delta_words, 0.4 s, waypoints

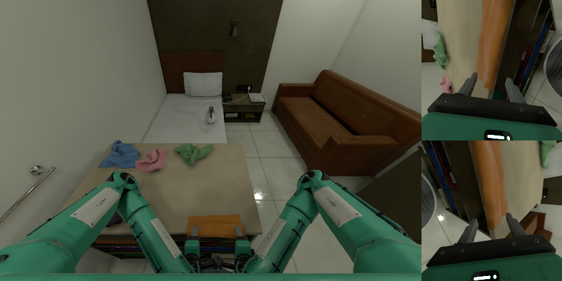R 108 688 156, 0 71 71, 0 -71 71, 66. L -63 688 156, 0 71 71, 0 71 -71, 66. Base. Head 0 42. Camera 1521, 0 67 74, 100 0 0

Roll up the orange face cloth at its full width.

R down 24 away 21 tipnear 1 close 7 L right 1 down 24 away 22 tipnear 1 close 7 B500500500
